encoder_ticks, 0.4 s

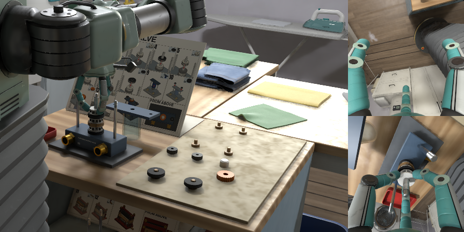R joints 96 30 -105 97 -114 93 60, 516 -139 985, 0 0 -100, -92 38 0, 29, tips 0 -21 146, 20 11 146, -20 11 146. L joints 112 59 -83 125 -113 131 -68, 360 276 1176, 0 0 -100, 0 -100 0, 142, tips 0 82 147, 71 -41 147, -71 -41 147. Torso joints 426. Base. Camera -762 -519 1429, 94 12 -33, 15 -99 7
3144,2391,858,3147,751,3109,2730,29,0,-21,146,20,11,146,-20,11,146,3327,2722,1099,3470,763,3537,1273,142,0,82,147,71,-41,147,-71,-41,147,426,0,0,2048

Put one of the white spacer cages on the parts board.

3155,2391,861,3146,758,3118,2723,15,0,-11,141,7,4,140,-6,3,139,3327,2722,1099,3470,763,3537,1273,142,0,82,147,71,-41,147,-71,-41,147,426,0,0,2048
